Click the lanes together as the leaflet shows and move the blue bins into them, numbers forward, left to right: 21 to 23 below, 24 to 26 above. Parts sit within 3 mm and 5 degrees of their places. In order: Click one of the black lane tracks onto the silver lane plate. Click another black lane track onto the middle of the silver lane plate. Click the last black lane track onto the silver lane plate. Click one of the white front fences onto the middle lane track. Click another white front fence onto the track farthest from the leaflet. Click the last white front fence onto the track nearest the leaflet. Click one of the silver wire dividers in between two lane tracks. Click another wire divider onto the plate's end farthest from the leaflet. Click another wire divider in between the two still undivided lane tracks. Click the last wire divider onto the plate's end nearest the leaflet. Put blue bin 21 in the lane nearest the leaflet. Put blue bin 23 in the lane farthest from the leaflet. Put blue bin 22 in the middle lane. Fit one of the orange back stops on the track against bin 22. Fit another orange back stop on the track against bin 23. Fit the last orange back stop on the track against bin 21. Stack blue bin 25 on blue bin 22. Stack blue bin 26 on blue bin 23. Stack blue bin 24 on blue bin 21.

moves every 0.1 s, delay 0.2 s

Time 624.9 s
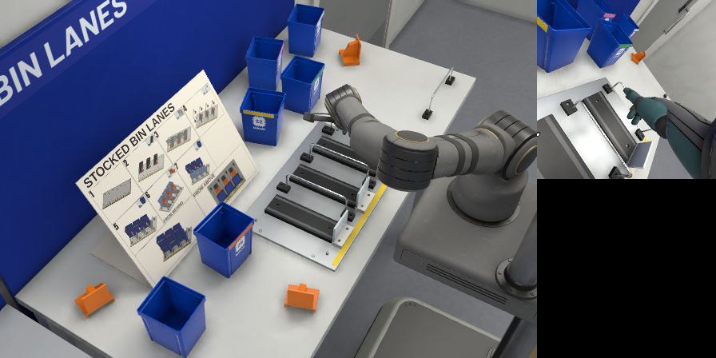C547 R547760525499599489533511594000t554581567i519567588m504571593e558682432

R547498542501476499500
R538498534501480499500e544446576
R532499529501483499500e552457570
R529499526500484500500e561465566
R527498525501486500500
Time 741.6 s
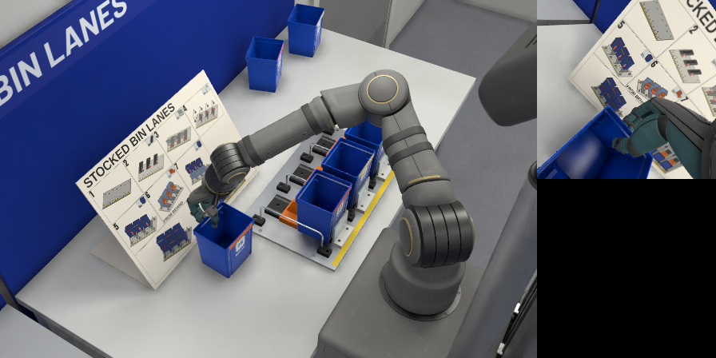C547 R467762463519597488418522552013t513527605i517552606m504553605e553681470

Rt500505500i500494500m500495500
Rt499505500i500494500m500495500
R501499500t499505500m500495500
R501493500t500501499i500498499m500495500
R500486500t501513495i499490496m500498498
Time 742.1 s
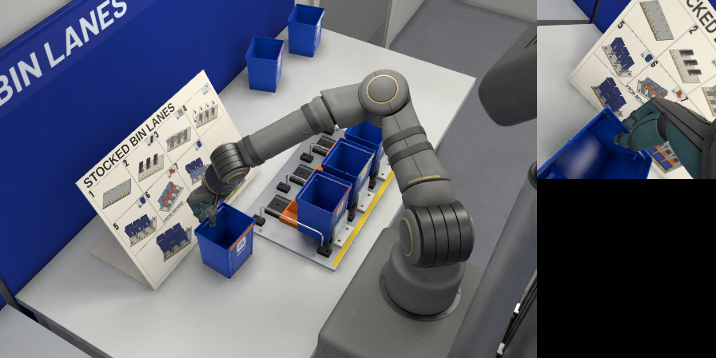C547 R467762463519597488418522552001t513532605i517545606m504546605e553681470

R500477500t503524488i499483492m500495496
R500473500t504533482i498478489m501493495
R500478501i499479489m501492495
R500486500t505530483
Rm500491495
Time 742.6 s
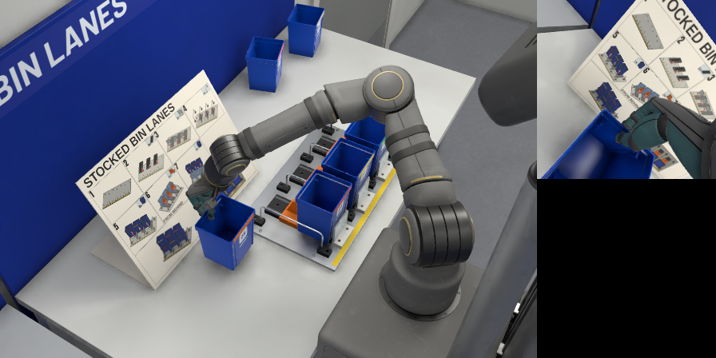C547 R467755463519598488417522552000t512534604i517543605m504544604e555678469

R500498500
hold
hold
hold
R503486506e507498501
R508473512500501500500e515493500
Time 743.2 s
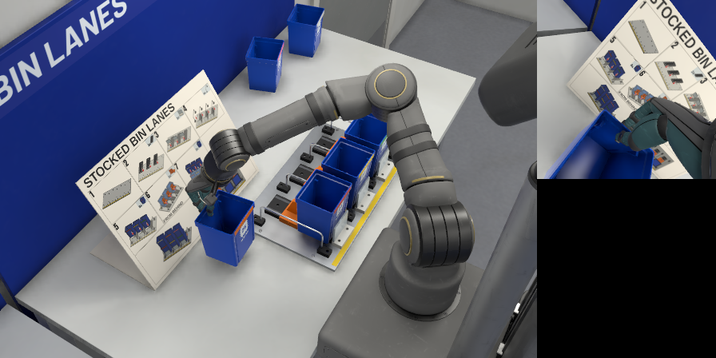C547 R467753463519597488418522552000t513535604i517543605m506545604e555677469

R516461524e526489500
R525457534e534487499
R532456542500501501500e541488498
R538458546500502501500e545491497
R543460547e546494496
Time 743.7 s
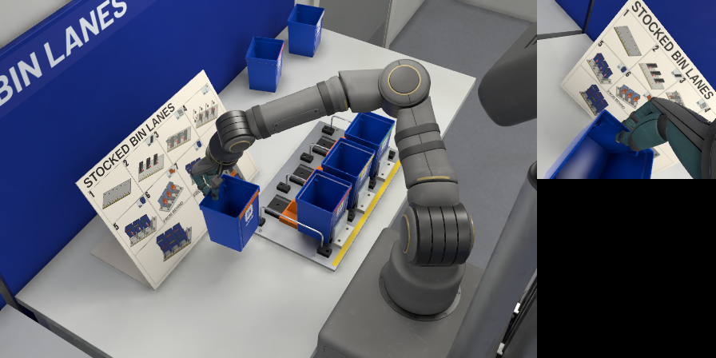C547 R471743469518598488418522553000t513535604i517543605m506545604e562674469

R547463546501502500500e546497495
R551467545
R554471543501502500500
R558476541501502501500t506530483
R561481538e547506487
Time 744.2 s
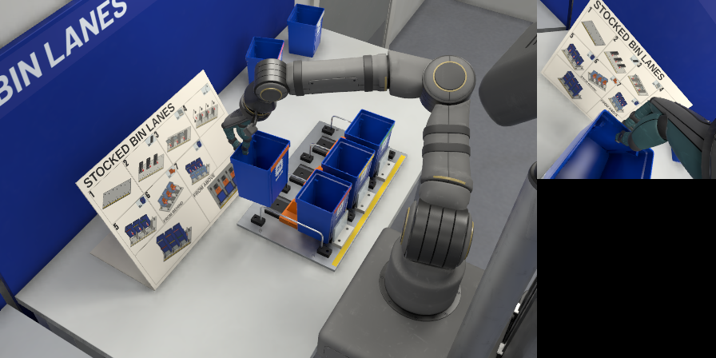C547 R488727487517598488419520555000t513535604i517543605m506545604e580672467

R565487534501502501500e548511485
R567493531
R568498526500502500500
R566502521500502500500
R557506515
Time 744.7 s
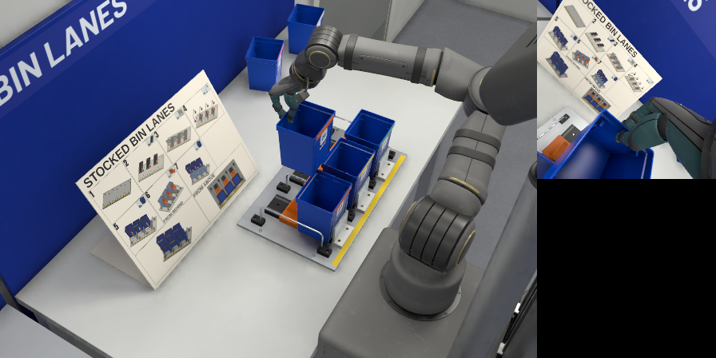C547 R513720502515598489420518557000t513535604i517543605m506544604e600674461

R546508510501501500500
R529507506
hold
R504501501500500500500
hold
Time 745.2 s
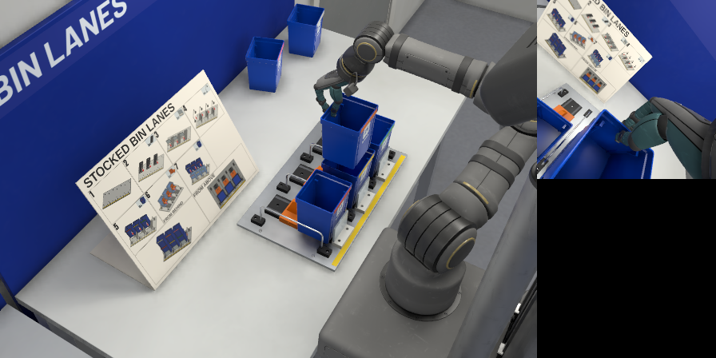C547 R535722508514599490421517558000t513535604i517543605m506544604e613678453

hold
hold
R501504498503500502500e507506496
R502509495506500504500t507530483
R502511494507500504500
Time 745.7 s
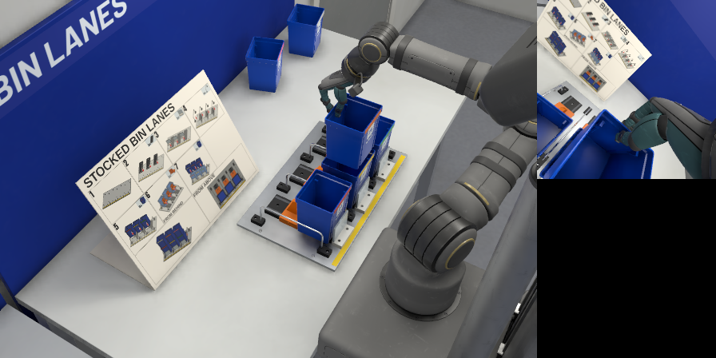C547 R536723508513599490421517558000t513535604i517543605m506544604e614679452

R501511495507500503500
R500509497
R499509500
R499507500
R499506500
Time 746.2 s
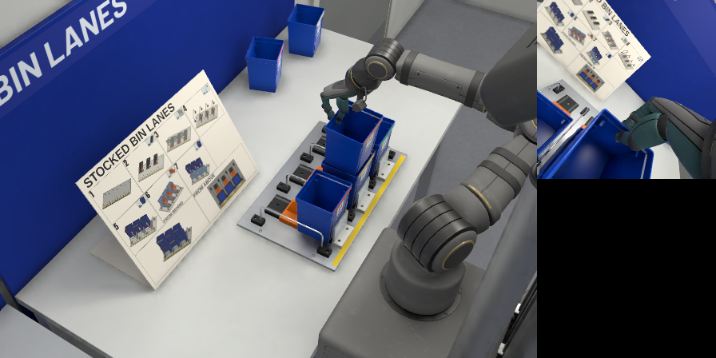C547 R537727506509600498420508560000t514535604i517543605m506544604e619681449

R500504498
R501502497
R500503498498500500500
R498505502496500499500
R497507506494500498500
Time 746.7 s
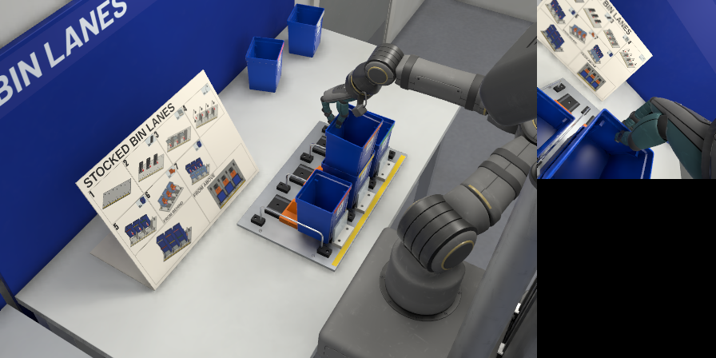C547 R537729506509600498420508560000t514535604i517543605m506544604e619682448

R496508508493500497500
R496507507
R497505505496500498500
R498503502
R499501501499500500500
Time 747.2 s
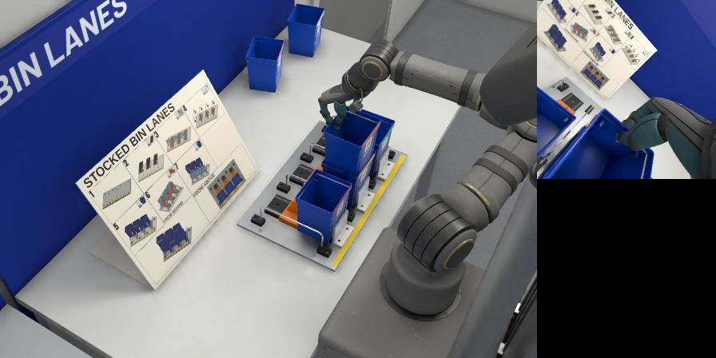C547 R536732508511599491420514559000t514535604i517543605m506544604e616682452

hold
hold
R499501500t505524488i499484492m499492496
Rt502508497i500494498m499498499
Rt500499500i500501500m500501500
Rt500499500i500501500
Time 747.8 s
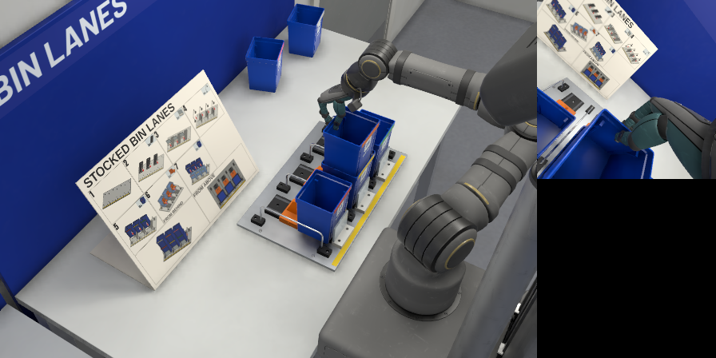C547 R536732508511599490420515559000t514534604i517543605m506544604e616683453

Rt500499500i500502500m501502500
Rt500499500i500503500m501503500
Rt500495499i500510500m501507500
Rt500488499i500514499m499512500
Rt500488500m499512501
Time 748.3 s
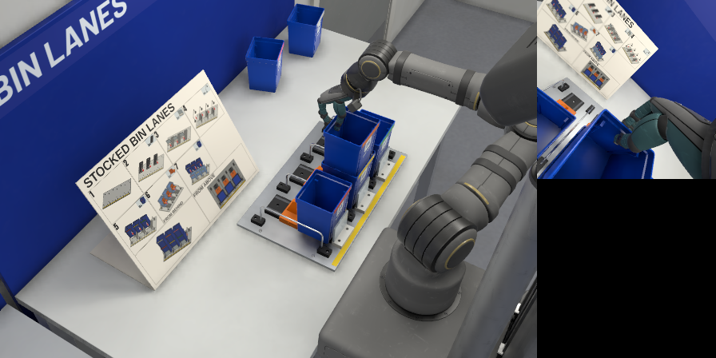C547 R536732508511599490420515559003t513531605i518546606m506547604e616683453

Rt500491500i500508500m498507501
Rm498503501
Rt500499500
R499497500
R499484500
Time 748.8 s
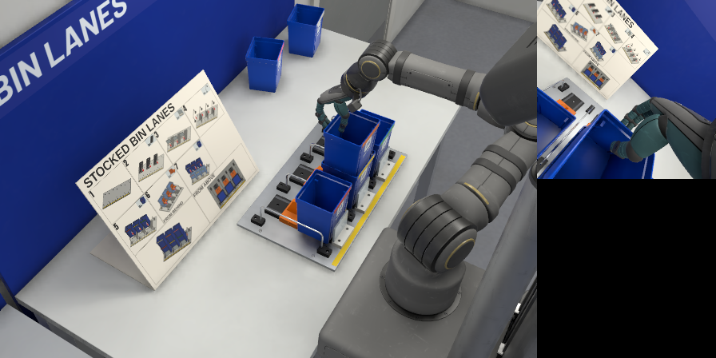C547 R536732508511599490420515559027t513520604i518559605m504559605e616683453

R496470499e497493500
R481463495502498502500
R463465490503496504500
R446480486504494506500
R435496483505493508500
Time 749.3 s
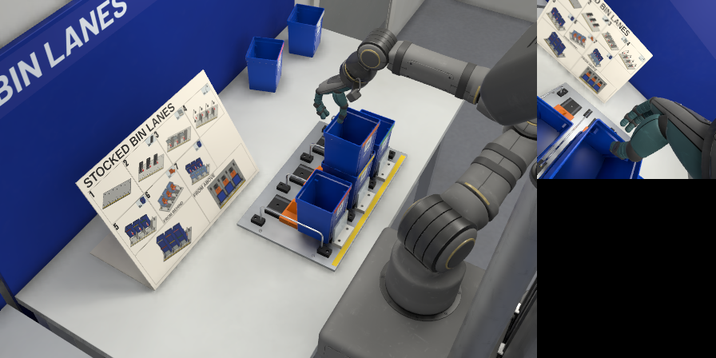C547 R533724507510599491420514558027t513519604i518560605m504559605e615681453

R430511481505493509500e471499522
R428518480506493509500e468501523
R428522480505493509500e464503524
R428523480505493510500e460503523
R428525480505493510500e457505522
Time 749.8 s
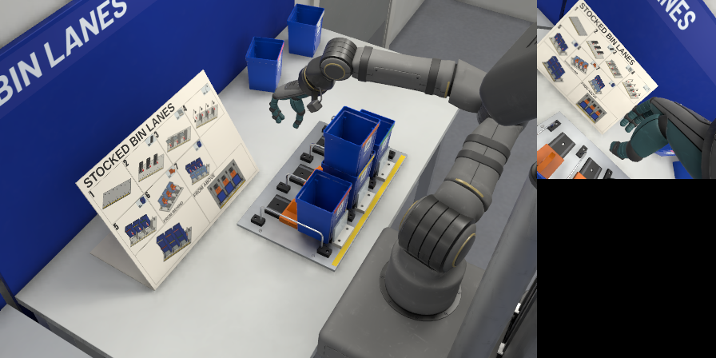C547 R507724501501600498414502551027t513519604i518560605m504559605e605678460

R431527481505493510500e456506520
R440532483504494508500e459511518
R453536486503495507500
R471529491
R485518496
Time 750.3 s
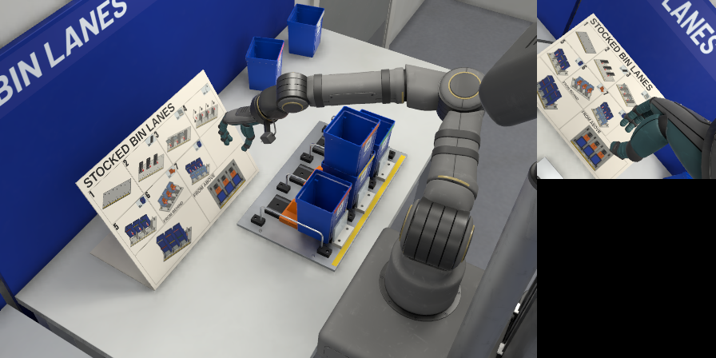C547 R480734494489599504410489543027t513519604i518560605m504559605e588680469

hold
hold
hold
R500500500
B500498500
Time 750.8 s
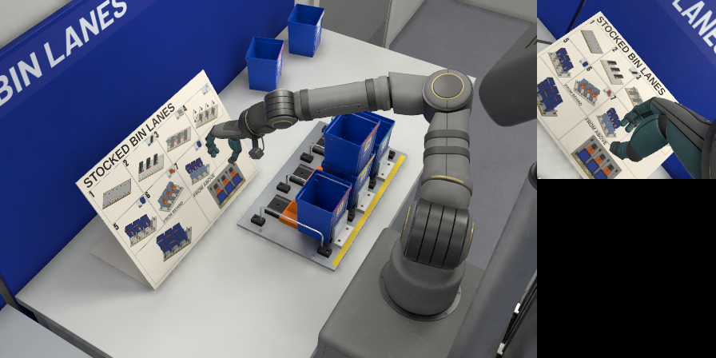C547 R475741493486599505410485541027t513519604i518560605m504559605e582683472

B500494500
B499487500
B498480500
B498473500
B498466500
B498460500
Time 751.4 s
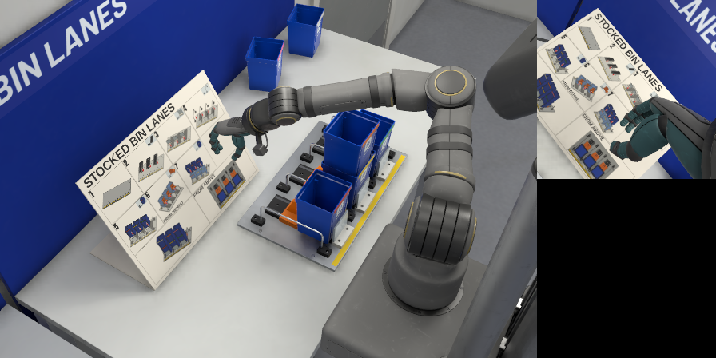C547 R477741496486599505410485541027t513519604i518560605m504559605e585683475

B497454500
B497448501
B496443501
B496439500
B496435500
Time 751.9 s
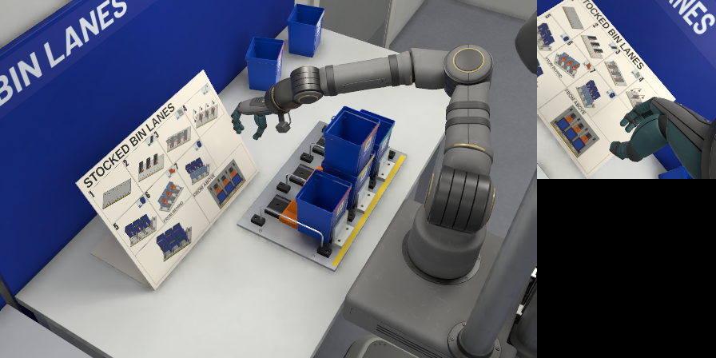C547 R489741514486599505410485541027t513519604i518560605m504559605e597683493

B496431500
B496428501
B495426501
B495425500
B495424500
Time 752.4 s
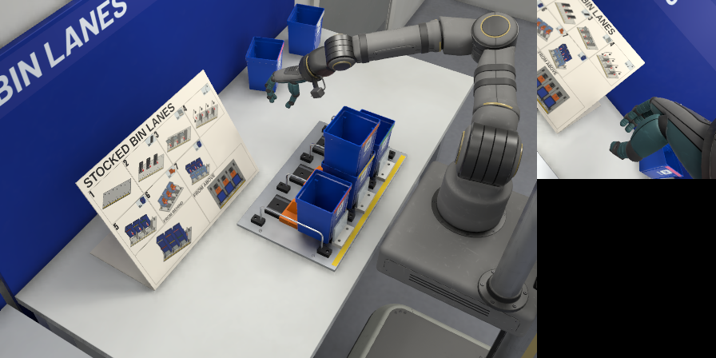C547 R509741542486599505410485541027t513519604i518560605m504559605e617683521

B495423500
B495424501
B495425501
B496427500
B496430500
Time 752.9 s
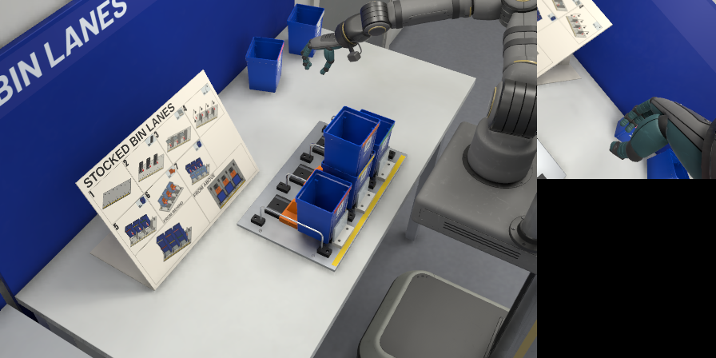C547 R532741574486599505410485541027t513519604i518560605m504559605e639683553

B496433500
B496437501
B496441500
B496446500
B497451500
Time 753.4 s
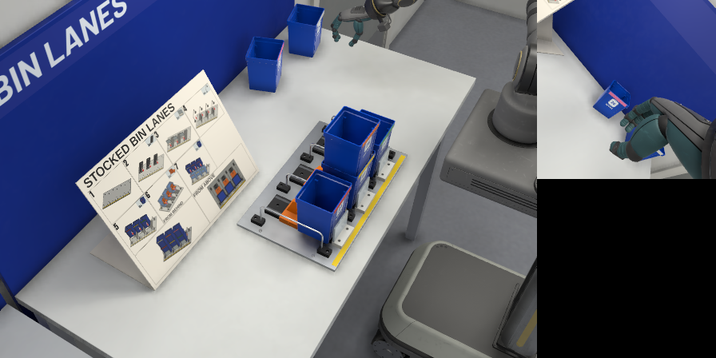C547 R552741603486599505410485540027t513519604i518560605m504559605e660683583

B498457501
B498464501
B498470500
B498477500
B499484500
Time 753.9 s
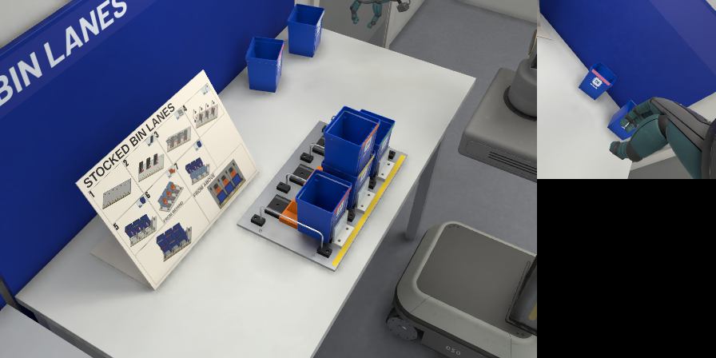C547 R566741623486599505410485540027t513519604i518560605m504559605e673683603

B499491500
hold
hold
hold
hold
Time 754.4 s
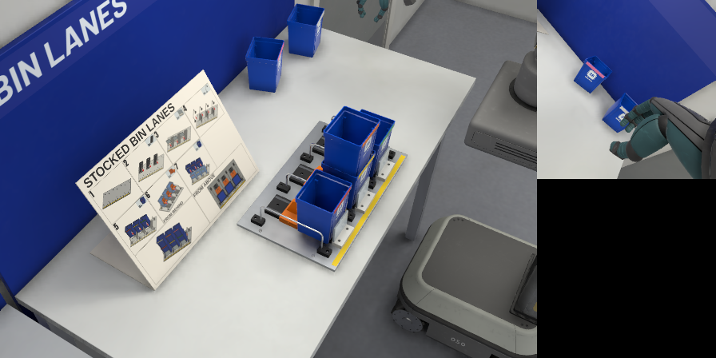C547 R570741629486599505410485540027t513519604i518560605m504559605e678683609

hold
R484500496501498502500t500501500i500498500m500499500
R467500491502497504500t500506499i500496499m500498499
R447501485503495507500t500502500i500498500m500499500
R435501481504494509500t500506499i500496499m500497499e451515506
R427501479504493510500t500498500i500501500m500500501e445521504
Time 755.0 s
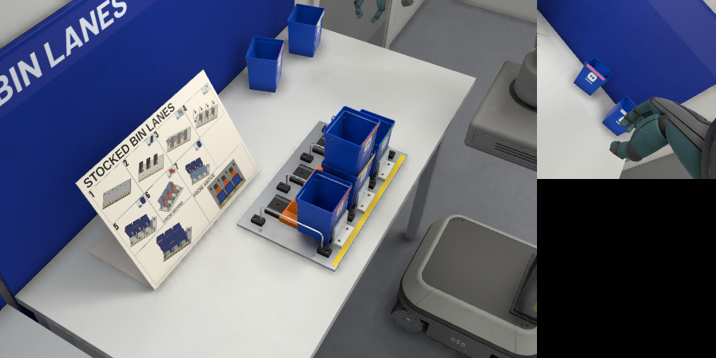C547 R566740628484599506409483539025t513521604i517558605m504558605e675684609

R423501477504492511500e441524500
R422501477504492511500t499497501e438524494
R421502477504492512500e437524488
R423504478504492511500m500500499e439527483
R427508479503493511500e442528478
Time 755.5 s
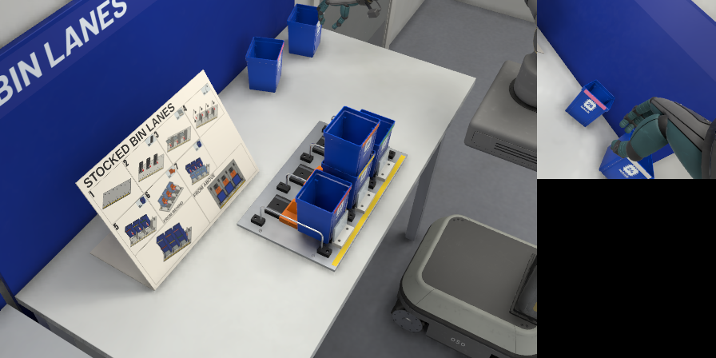C547 R538741621472596508409470529023t513521604i518557605m504558606e653691611

R442518483503494509500
R459526488502496507500
R478522494
R490514498
hold
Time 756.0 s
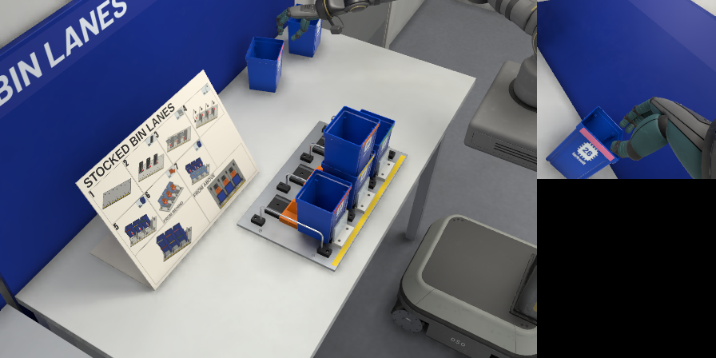C547 R511745613459591509411458519024t512521605i518558605m504558605e632701603

hold
hold
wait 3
R501499501
hold
hold
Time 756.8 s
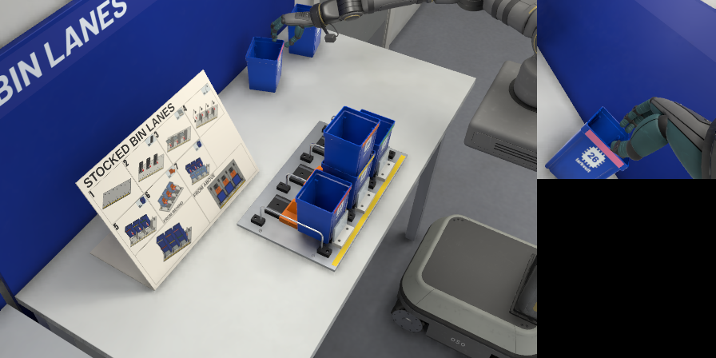C547 R508749612457590509412456518024t512521605i518558605m504558605e629704602

R501508501
R502518500
R502527500
R501530500
R501527501
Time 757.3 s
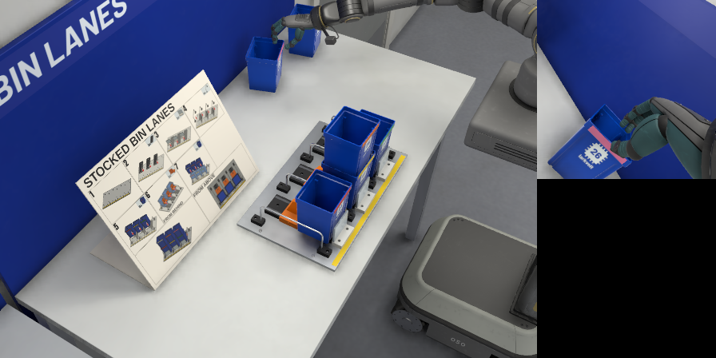C547 R509752613457590509412456518024t512521605i518558605m504558605e629705602

R500523501
R500515500
hold
hold
hold
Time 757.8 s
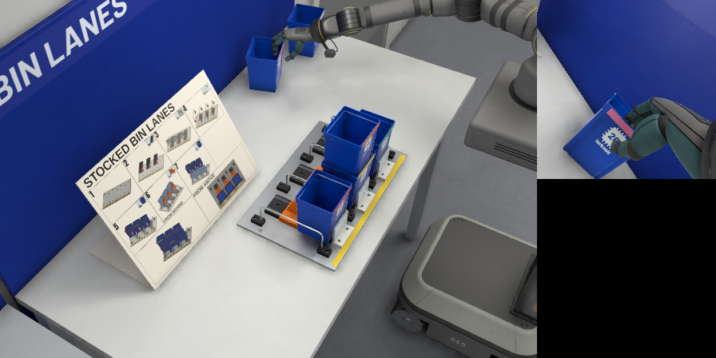C547 R509762613457590509412456518024t512521605i518558605m504558605e628711601

hold
Rt500506500i500496501m500496501
hold
Ri500496500m500495500
Rt500505500i500493500m500494500
Rt500505500i500493500m500494500
Rt500505500i500494500m500495500
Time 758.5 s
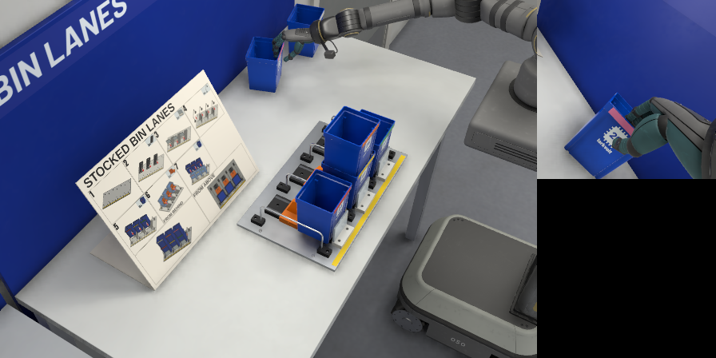C547 R509762613457590509412456518016t512526605i517554606m504554606e628712601

Rt500505500i500493500m500494500
Rt500505500i500493500m500494500
Rt500505500m500494500
Rt501506498i500493498m500498499
Rt502519491i499487494m500496496
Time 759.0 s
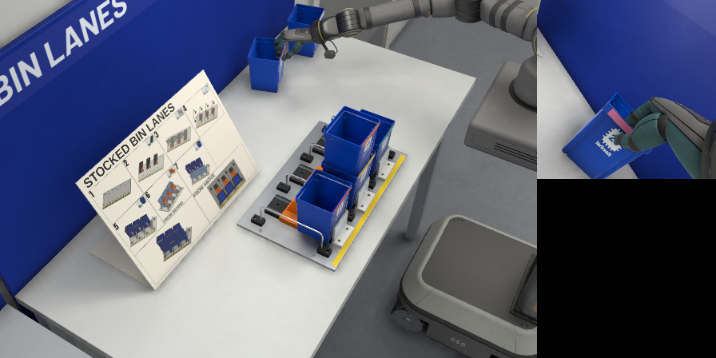C547 R509762613457590509412456518002t513532605i518546606m504546606e628712601

Rt504529484i498480490m500492494
R500496500t504531482i497480489m501490494
R501489500t505529484m501489494
R501481500i497480489
R501473501m499488493
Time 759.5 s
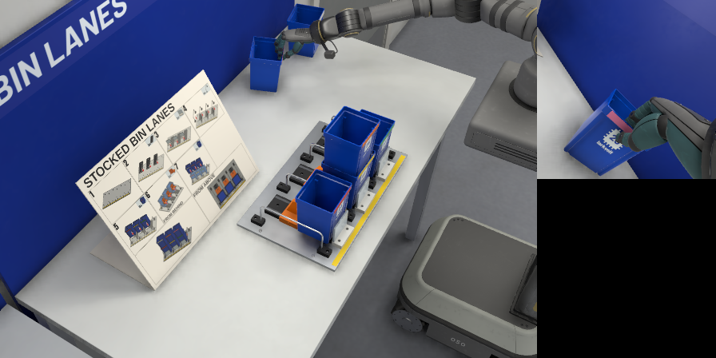C547 R509762613457590509412456518000t512535604i518543605m503545605e628712601

R500474501
R500481500
hold
hold
hold
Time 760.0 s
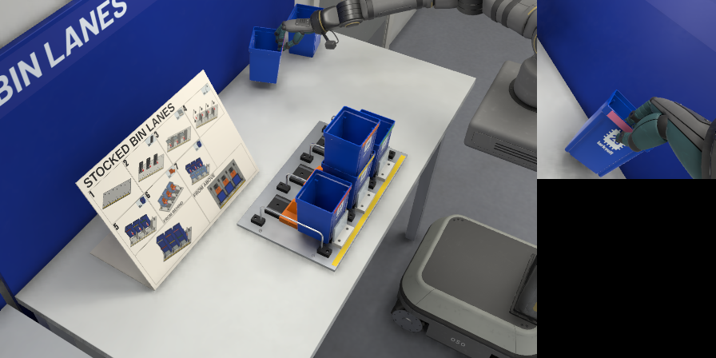C547 R509754613457590509412456518000t512535604i518543605m501545605e629706602

hold
R503487493
R506477484500501500500
R511468468500502500500
R516467455500503499500
R521467446500504499500
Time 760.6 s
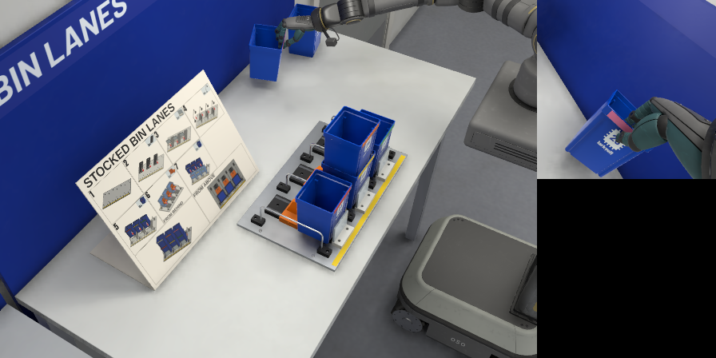C547 R509750611457590509412456518000t512535604i518543605m501545605e630705603

R526469442500505499500e511490506
R531472440499505499500e510490505
R534473440499505499500e507489503
R537474441499505499500e504487501
R540475442499506499500e501486499
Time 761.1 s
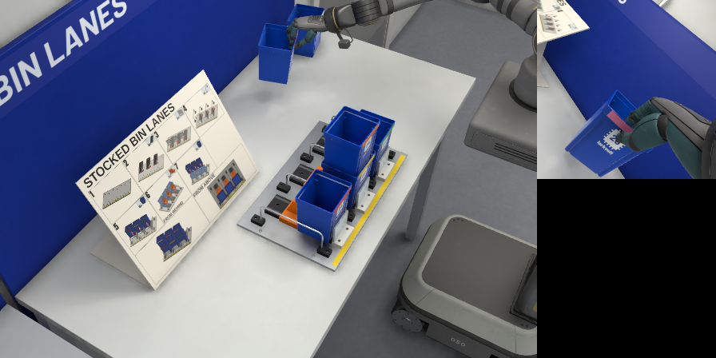C547 R517738591459590511413457523000t512535604i518543605m501545605e635700605

R542476444499506498500
R544476445499507498500
R546478447499507498500i497479489m503488494
R548479447499507498500e489482490
R549482448499508498500e483485486
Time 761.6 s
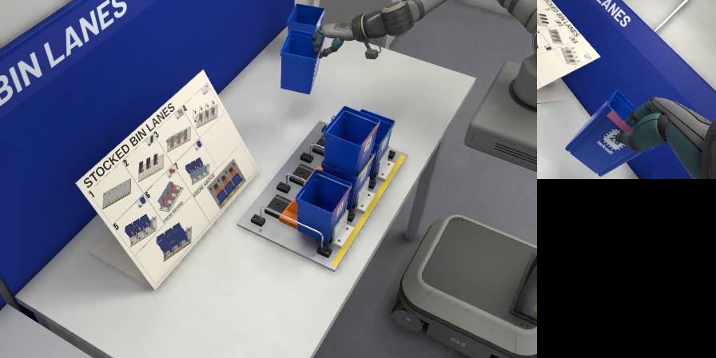C547 R533728568461591513414459531000t512535604i518543605m501545605e636694605

R549485447499509497500m498490494e476487481
R549489446499510497500e470484474
R548494444499510497500e468473465
R545498444499510498500t507528484m500488493e470460455
R542502446499510498500e474453448
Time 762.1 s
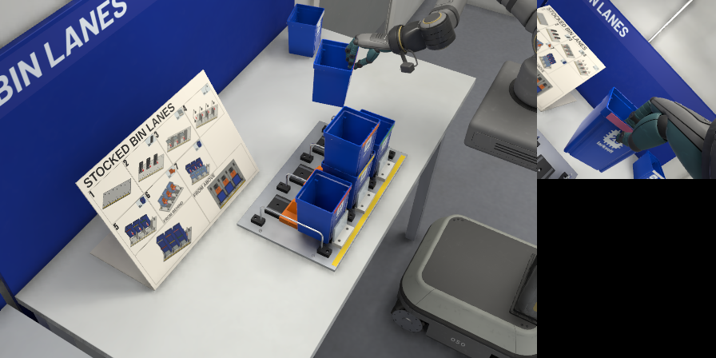C547 R552721546464592515417461541000t511535604i518542605m504545606e629688600

R536505454499509498500e480458448
R530507464499508498500m503487493e486467456
R519506478e492480471
R510503489
Rm500489493
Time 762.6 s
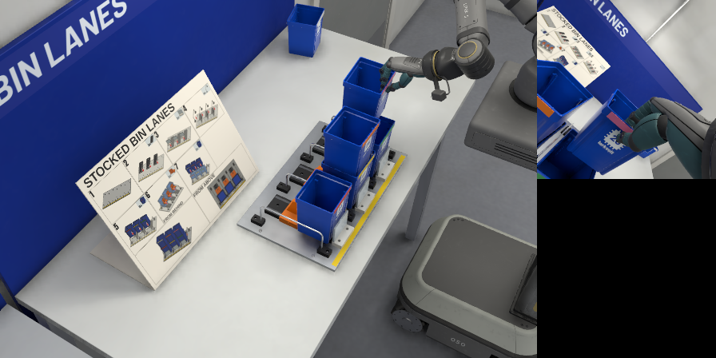C547 R567722526468593518423463552000t511535604i518543606m502545605e619673582

hold
hold
R500502501499502498500i498479488m503488493
R500505501498503497500e500497496
R499507503496503496500e504495500
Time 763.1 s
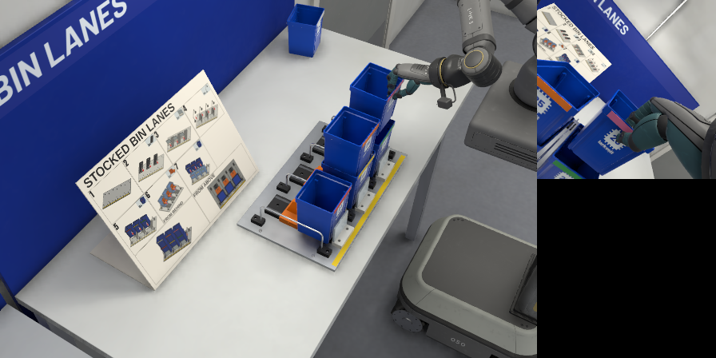C547 R570723523470593519424464554000t511535604i518543606m501544605e618670578

R499507506494502496500e508494506
R498507508493501497500e510496510
R499508507493500498500e509496509
R499508504495500499500e507495504
R500508501497500499500e504493499
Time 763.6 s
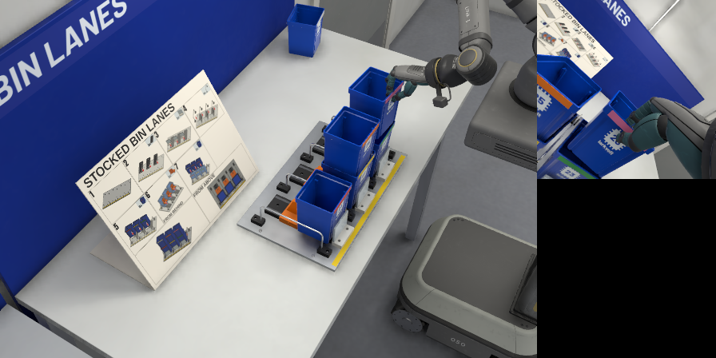C547 R570726524475596514424471558000t511535604i517543606m501544605e620669579

R500507500
R500507501
R499507504
R498504505
R499505504502500501500
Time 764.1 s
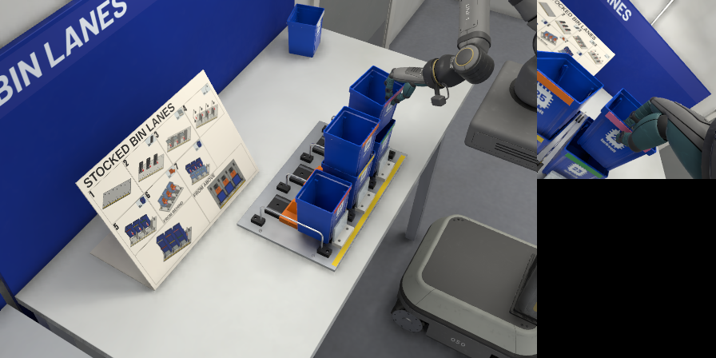C547 R570728524476596510424474559000t512534604i517543605m501543604e622667579

R500507500504500501500
R501509497506500502500t506530483m503491495
R502509494506500502500
R502508495505500502500
R502507497504500501500m503492496e496496486
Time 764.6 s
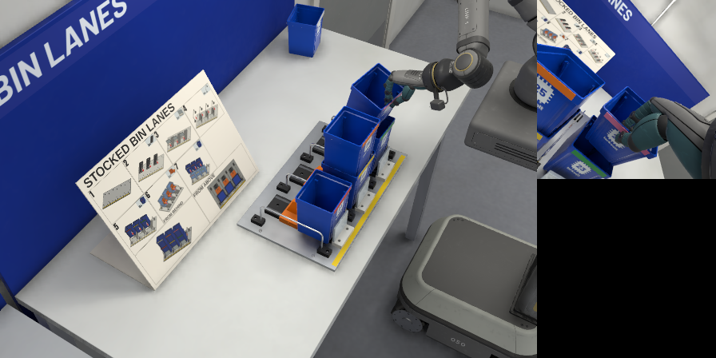C547 R570730525475596514424472558000t512534604i517543605m502542603e621667577

Re499495491
Rt505530483m501493497
Rm498496499
hold
Rm500493496
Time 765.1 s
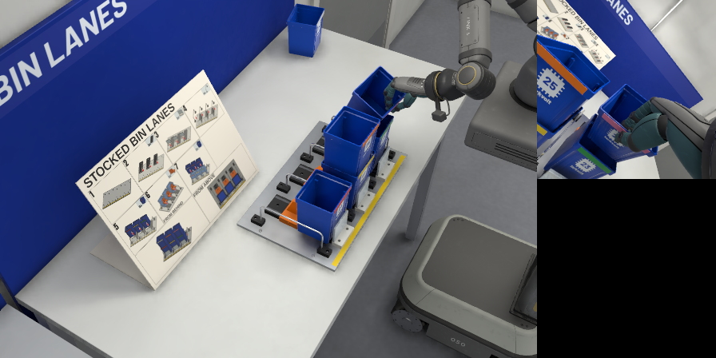C547 R570732523473594519424467557000t513534604i517542605m506543604e619665572

hold
hold
hold
hold
hold
